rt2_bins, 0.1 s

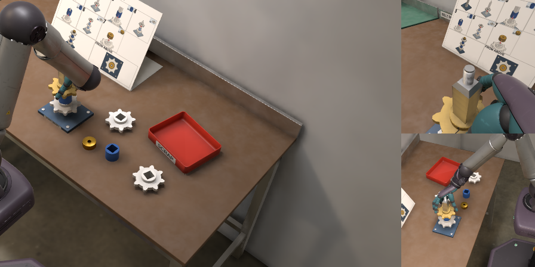R 507 135 133, -17 49 -86, 94 33 0, 94, tips 15 -8 124, 23 101 125, 6 101 125, -10 40 66, -22 39 60. Camera -409 -765 1320, 63 28 -73, 54 -83 15

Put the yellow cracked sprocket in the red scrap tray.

0 128 128 128 128 128 128 6 128 128 128 128 128 128 128 128 128 128 128 128 128 128 128
